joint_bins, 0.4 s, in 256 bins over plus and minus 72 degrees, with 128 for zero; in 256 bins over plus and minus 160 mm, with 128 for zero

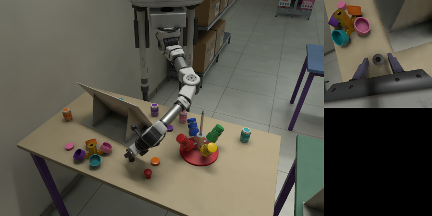R joints -18 78 95 60 59 82 -83, 775 -240 60, -42 -45 -79, -73 69 0, 54. Torso joints 680. Base. Camera 1608 -149 926, -80 6 -59, 9 100 -2

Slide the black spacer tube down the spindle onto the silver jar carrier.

129 126 129 126 129 127 130 126 128 128 128 128
